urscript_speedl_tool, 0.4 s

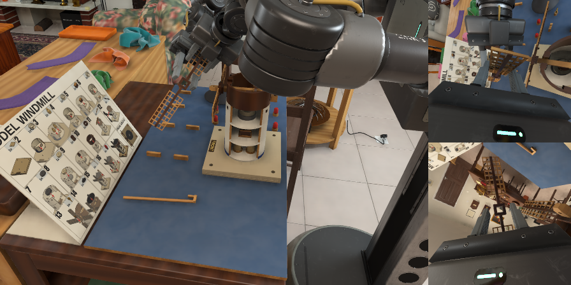R -69 380 753, -15 41 -90, 76 63 16, 44. L -34 335 761, -45 74 50, 82 57 -11, 41. Base. Camera 661, 1 61 79, 100 -1 0

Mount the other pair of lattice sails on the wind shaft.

speedl(in_tool([0.008, 0.020, -0.180, -0.23, 0.25, -0.01]), a=5) # right
rq_move(153) # right
speedl(in_tool([0.000, 0.000, 0.000, 0.00, 0.00, 0.00]), a=5) # left
rq_move(183) # left
set_base([0.000, 0.000, 0.000])
